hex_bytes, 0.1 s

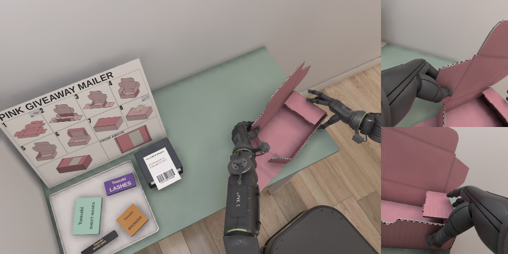R 421 900 452, -60 79 13, -39 -43 81, 81, tips 13 -4 104, 18 99 100, 3 122 92, -6 84 98, -24 87 86. L 200 844 385, 69 50 53, 63 -5 -78, 0, tips 13 -33 104, 18 -42 105, 4 -43 105, -10 -41 103, -23 -41 92. Base. Camera 1738, 0 91 41, 100 0 0

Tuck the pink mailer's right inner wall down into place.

800800800800800800000800800800800800800800800800800800800800800800800800800800800800FFF8008008008008008008008008008008008008008008008007FF7FD
